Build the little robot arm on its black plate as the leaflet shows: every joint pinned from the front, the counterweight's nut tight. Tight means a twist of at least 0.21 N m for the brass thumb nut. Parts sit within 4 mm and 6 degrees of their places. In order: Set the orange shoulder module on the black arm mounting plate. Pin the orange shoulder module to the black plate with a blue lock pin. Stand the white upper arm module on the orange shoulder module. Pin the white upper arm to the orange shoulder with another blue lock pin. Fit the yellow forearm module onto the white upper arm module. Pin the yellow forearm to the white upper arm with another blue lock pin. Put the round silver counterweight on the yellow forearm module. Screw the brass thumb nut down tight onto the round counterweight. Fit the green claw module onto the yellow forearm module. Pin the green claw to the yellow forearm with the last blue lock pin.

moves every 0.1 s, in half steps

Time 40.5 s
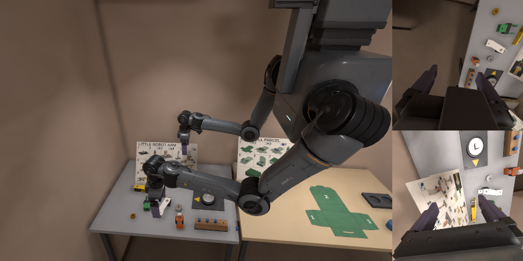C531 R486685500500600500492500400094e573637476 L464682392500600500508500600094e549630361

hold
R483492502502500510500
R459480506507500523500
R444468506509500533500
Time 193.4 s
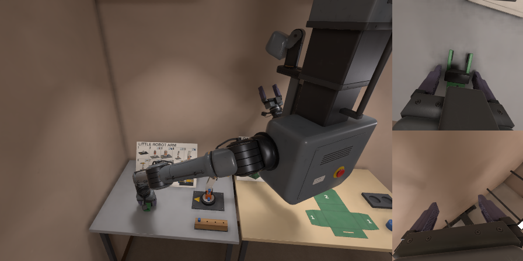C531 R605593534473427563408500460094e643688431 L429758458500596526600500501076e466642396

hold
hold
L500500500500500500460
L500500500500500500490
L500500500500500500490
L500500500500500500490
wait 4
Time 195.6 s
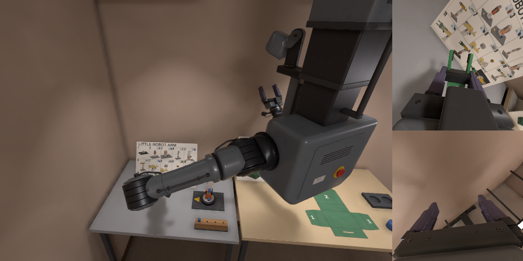C531 R605593534473427562408500460094e643688431 L446721467490565576573453550051e460625358

L539452517546470468500
L539452517546472465500
L543454514548478464500
L547452513548480464500
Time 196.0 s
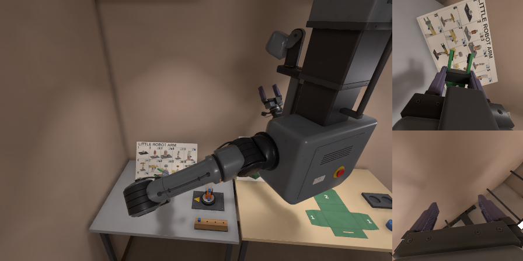C531 R605593534473427562408500460094e643688431 L455710470486539591545420540051e461628355

L550452514547484462500
L557452516547488459500
L563456514545490463500e516550513
L566462508539494469500
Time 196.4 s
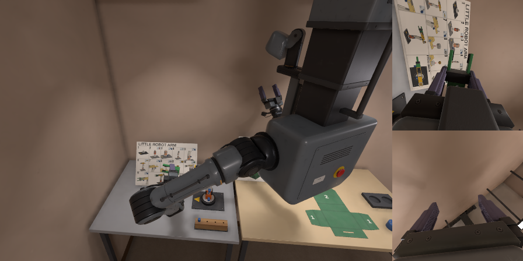C531 R605593534473427563408500460094e643688431 L468699473484510598514402513051e464637356

L559476503526498479500
L548490499514498489500
L526496500
L508500501
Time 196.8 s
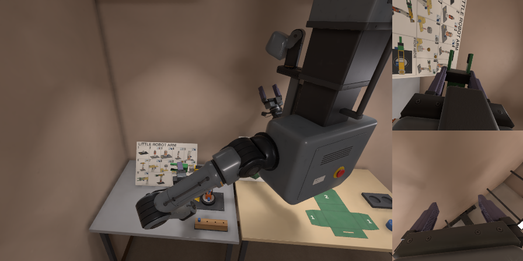C531 R605593534473427562408500460094e643688431 L478696473482499598503400500051e467644357

hold
hold
hold
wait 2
L502500499
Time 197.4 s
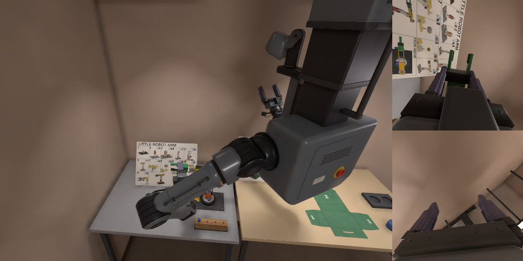C531 R605593534473427563408500460094e643688431 L478696473482500598503400500051e467644357

L506498498
L510500497
L510500497501500502500
L512500498
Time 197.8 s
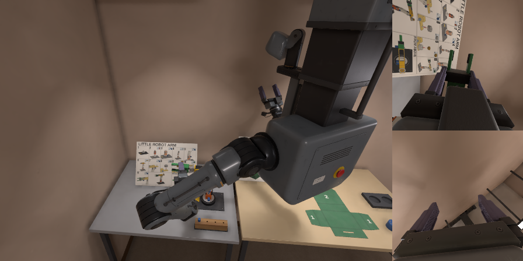C531 R605593534473427563408500460094e643688431 L480696472482499598503400500051e468645357

L512500498
L512500498
L513500500
L511500501
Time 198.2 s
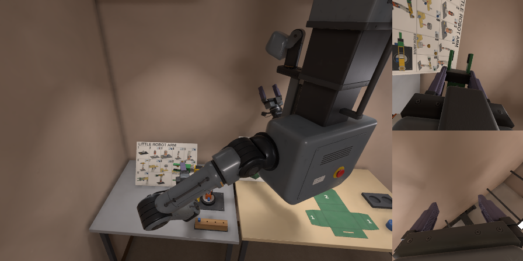C531 R605593534473427563408500460094e643688431 L483696472482499598504400500051e468646357

L510500500
L512500498
L512500498
L510500500
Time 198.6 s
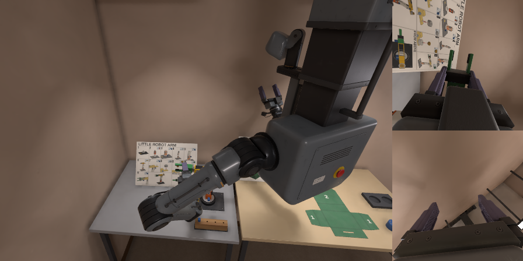C531 R605593534473427563408500460094e643688431 L485696472482499598504400500051e469647357

L510500500
L512500498
L512500498
L507502499500500497500
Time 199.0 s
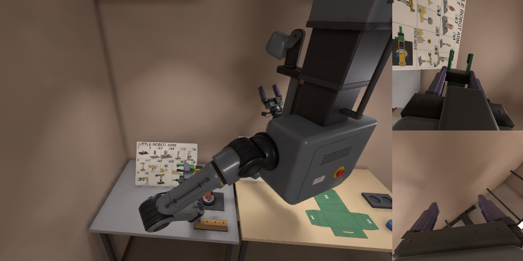C531 R605593534473427563408500460094e643688431 L488696471482499598504400500051e470648357

L500506500501498494500
L496510498499498496500
L496508498499498496531
L497504497
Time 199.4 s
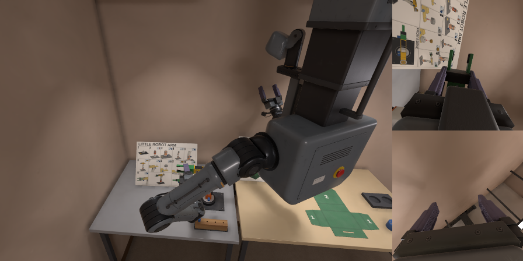C531 R605593534473427562408500460094e643688431 L487697471481500598500400500051e470649357

hold
hold
hold
hold
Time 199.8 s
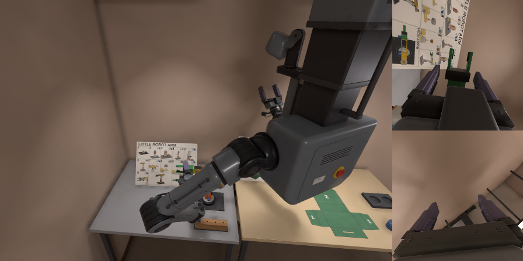C531 R605593534473427563408500460094e643688431 L487698471481500598499400500082e470649357

hold
hold
L505500475
L511502447498500504500
L517510435482504519500
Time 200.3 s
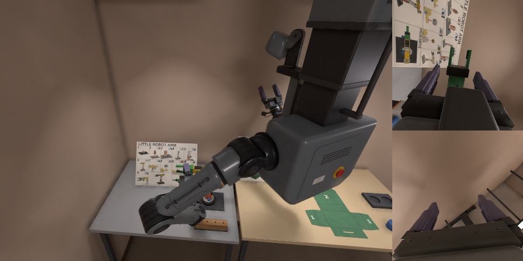C531 R605593534473427562408500460094e643688431 L488698467481500598500400500082e470647354

L516518438466508535460
L514522447460512543460
L515524455458516547460
L516526459458520547500
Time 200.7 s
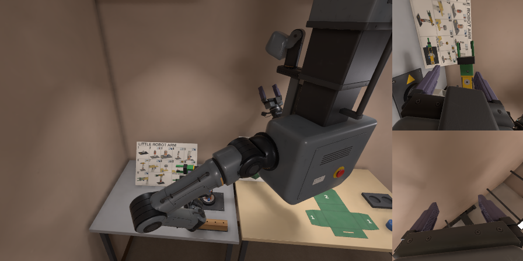C531 R605593534473427562408500460094e643688431 L492703453486523596533409527078e465634348

L514526463458524544462
L512524464458528544500
L512524464460532543500
L514524466462534541500
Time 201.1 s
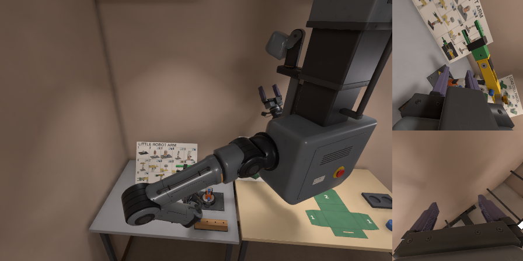C531 R605593534473427562408500460094e643688431 L494708444493548587568438540040e462622346

L512524467462536539500
L512524467463540537500
L511526466464544535500
L512526464466546531500
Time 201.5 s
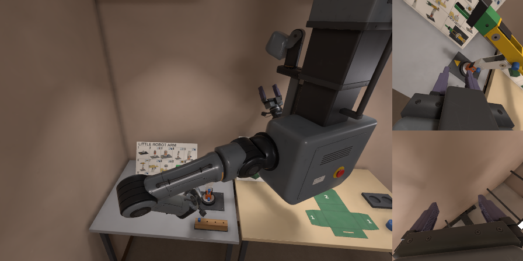C531 R605593534473427562408500460094e643688431 L497714437499569572592472527040e461613345

L512526464467548529500
L515526465467550526500
L515528465468552524500
L514530463468554521500
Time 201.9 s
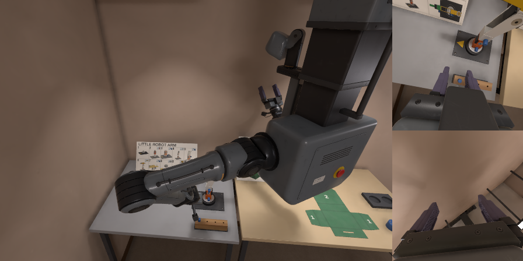C531 R605593534473427563408500460094e643688431 L500720429507585552600496493040e461610345

L515534462470556517500
L517540463470558514500
L516546466473556511500
L515550480481540505500
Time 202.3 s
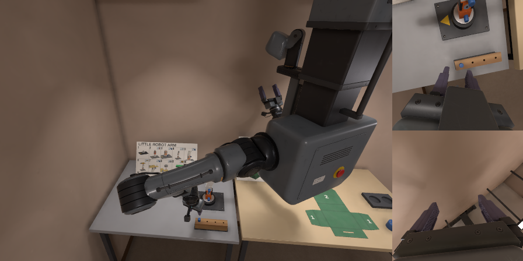C531 R605593534473427563408500460094e642688431 L503728420513595528587502451040e460617349

L512546496488522502500e500544531
L506528501
L500508503498502501500
L500502497
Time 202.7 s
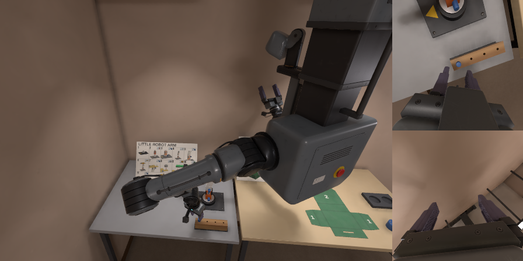C531 R605593534473427563408500460094e643688431 L505735420515597521582500442040e460623353

hold
hold
hold
hold
L504518502
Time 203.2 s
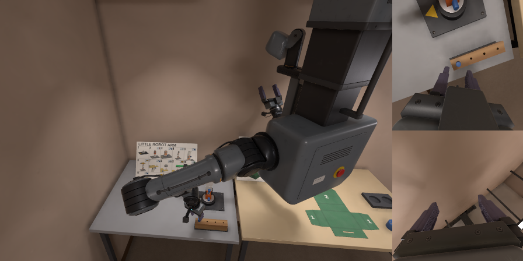C531 R605593534473427563408500460094e643688431 L505735420515597521582500443040e460623353

L508538507
L509546508
L509546508
L505538506
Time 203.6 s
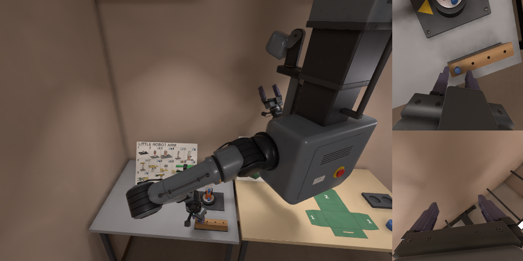C531 R605593534473427563408500460094e643688431 L507746422515597521582500442040e462631356

L504526505
L503512503
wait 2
L500500500500500500460
hold
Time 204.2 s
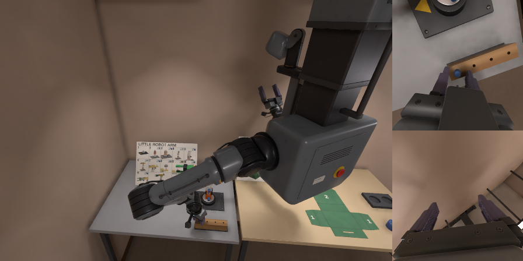C531 R605593534473427563408500460094e643688431 L507748422515597521582500443040e463634357

hold
hold
hold
hold
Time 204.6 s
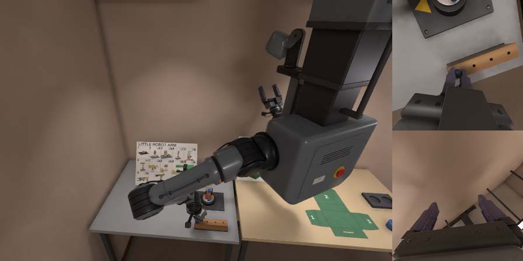C531 R605593534473427562408500460094e643688431 L507748422515597521582500443015e463634357

hold
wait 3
L500472500
L500444500502500499500
L497424503507504497500
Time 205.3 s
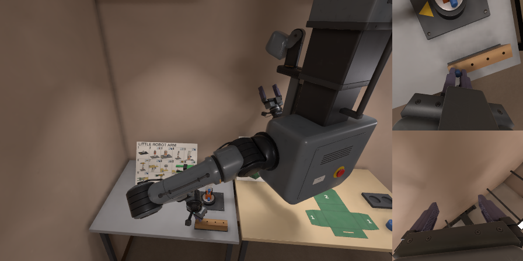C531 R605593534473427562408500460094e643688431 L507742422514597522582501443014e462630356

L495414509517508496500
L490424519536514497500
L486438527553522496500
L481446531562524496500
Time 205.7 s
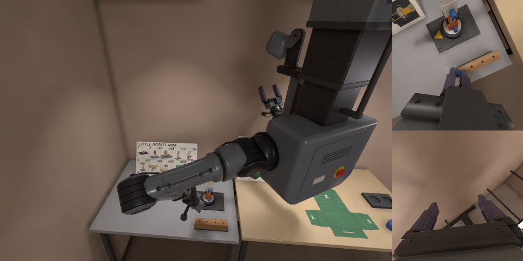C531 R605593534473427562409500460094e643688431 L505725426521588543575513436014e461614347

L478450533564522500500
L478454533565518504500
L478456530566516506500
L477458529566514508500
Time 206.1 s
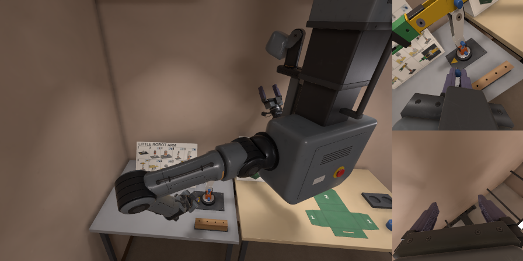C531 R605593534473427562408500460094e643688431 L501716432529563572566541437014e461610344

L477458529566510511500
L478456530567506513500
L478456530567504513500
L478456536567500513500
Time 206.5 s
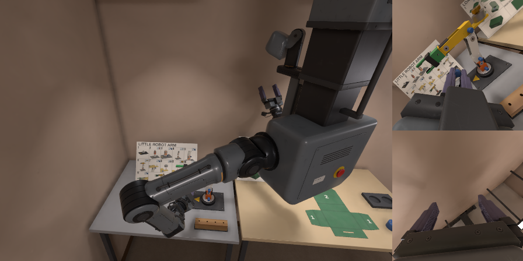C531 R605593534473427563408500460094e643688431 L496704440532519593557575466014e463622346

L478456543563498514500
L487470547544496510500
L494486543526496507500
L499494527513498503500
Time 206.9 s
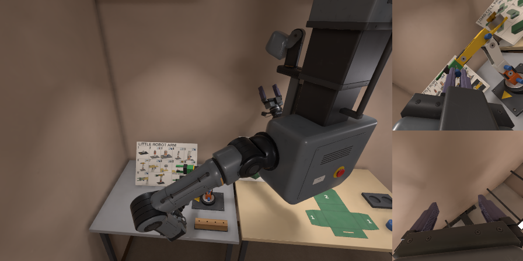C531 R605593534473427563408500460094e643688431 L493698450530488595551586495014e466637350

hold
L498500501
hold
hold
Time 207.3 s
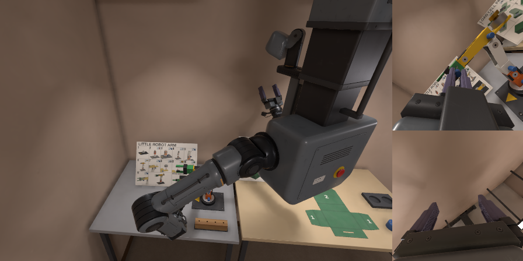C531 R605593534473427563408500460094e643688431 L493697451530487595551586496014e467639351

hold
hold
L501500502
L502500506
L503500510
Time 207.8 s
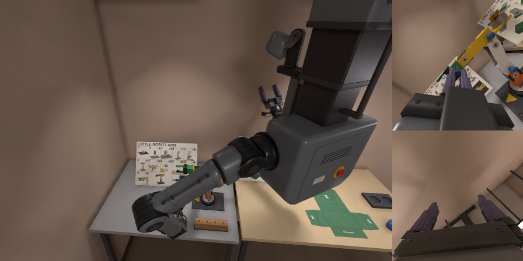C531 R605593534473427563408500460094e643688431 L493697452530487595551586496014e467639351

L502500512e496500511
L499500511
L499500511
L502500512
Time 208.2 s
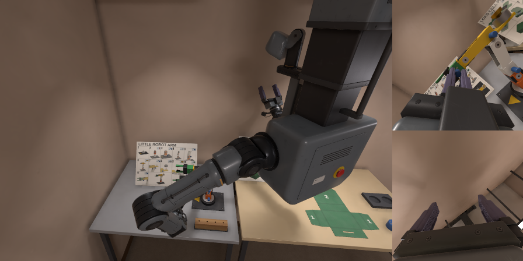C531 R605593534473427563408500460094e643688431 L493697454530486595551586496014e466639353

L502500512499500498500
L500500510
L500498510497502500500
L499498511496504501500
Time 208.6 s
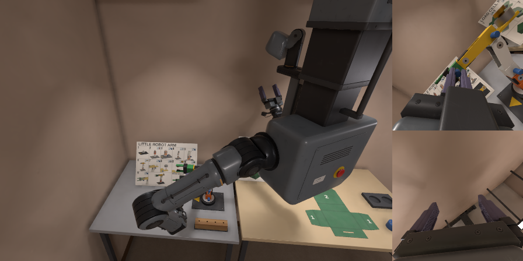C531 R605593534473427563408500460094e643688431 L494697457531488594552585494014e466639354

L498498510496504501500
L500500510
L500500513
L500500513
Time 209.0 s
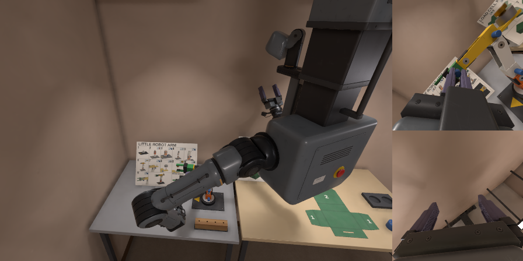C531 R605593534473427563408500460094e643688431 L494697459532489594551585492014e465639354

L500500513
L500500513
L500500513
L499500511
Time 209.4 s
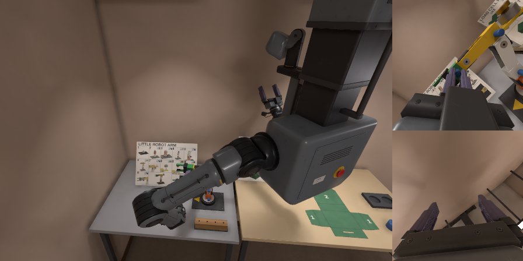C531 R605593534473427563408500460094e643688431 L494697462532489594551585492014e466640355

L499500511
L500500513
L501500514
L501500514
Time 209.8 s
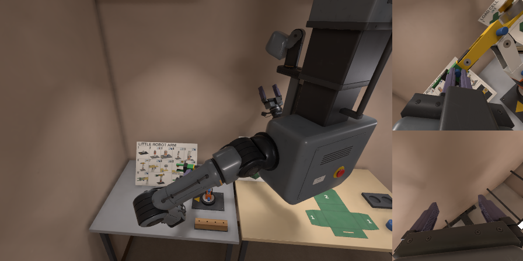C531 R605593534473427563408500460094e643688431 L494697464532489594551585492014e466640356

L502500512
L499500506500498500500
L499500498500494500500
L499500493503490500500
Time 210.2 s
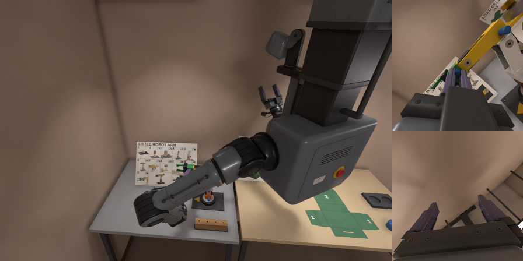C531 R605593534473427563408500460094e643688431 L494697465529489595551586494015e466641357

L500500490503490500500
L501500492503490500500
L499502493503492500511
hold
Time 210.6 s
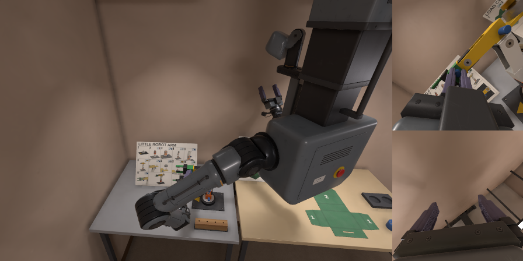C531 R605593534473427562408500460094e643688431 L494697463524487596552586499014e467643356

L500500500
hold
hold
hold
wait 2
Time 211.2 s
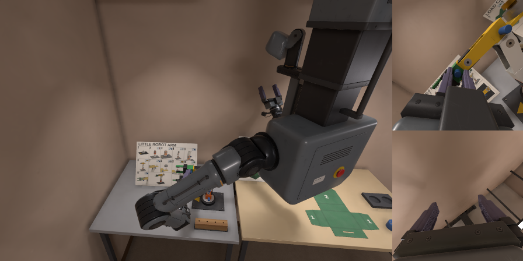C531 R605593534473427562408500460094e643688431 L494697463524487596552586499025e467643356

L495504475
L489508452
L485510430
L481510420500500500540
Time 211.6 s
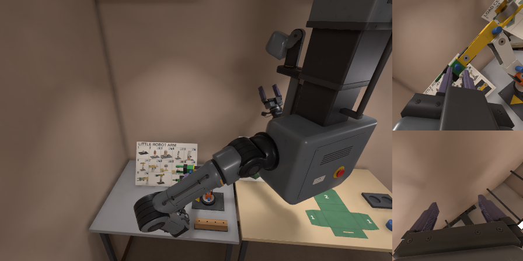C531 R605593534473427562408500460094e643688431 L492699454524487596552586499025e467641352

L481512413500500500540
L478512410502500499540
L480510418502500499540
L485510430501500502540e513500471
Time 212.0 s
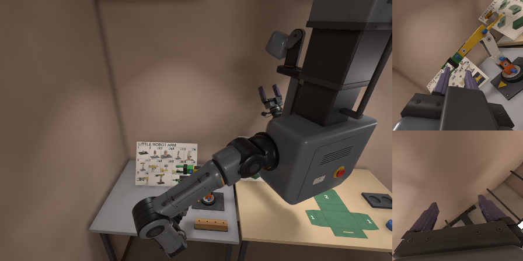C531 R605593534473427563408500460094e643688431 L487701434524487596552585499044e468638346

L487508443e514502473
L492506455e514504476
L494502477
hold
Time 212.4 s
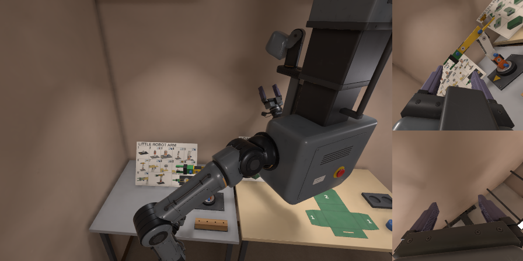C531 R605593534473427563408500460094e643688431 L485703424524487596551586499069e471638341

hold
hold
hold
hold
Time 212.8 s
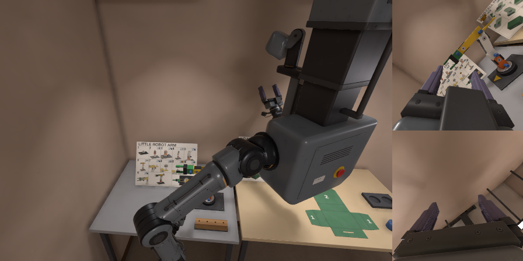C531 R605593534473427563408500460094e643688431 L485703425524487596551586499069e471638341

hold
hold
hold
hold
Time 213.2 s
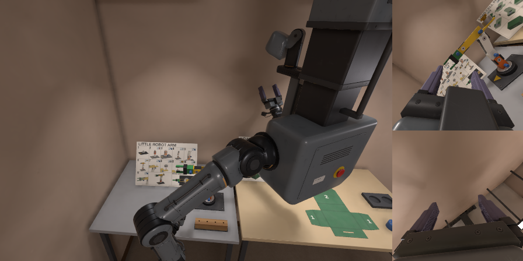C531 R605593534473427563408500460094e643688431 L485703425524487596551586499069e471638341

hold
hold
hold
hold
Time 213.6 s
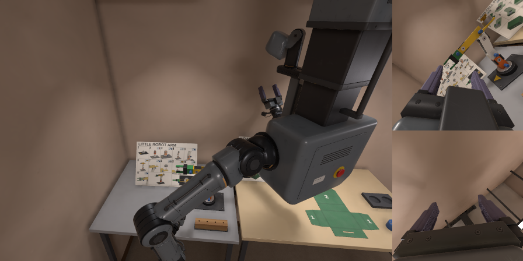C531 R605593534473427563408500460094e643688431 L485703425524487596551586499069e471638341

done
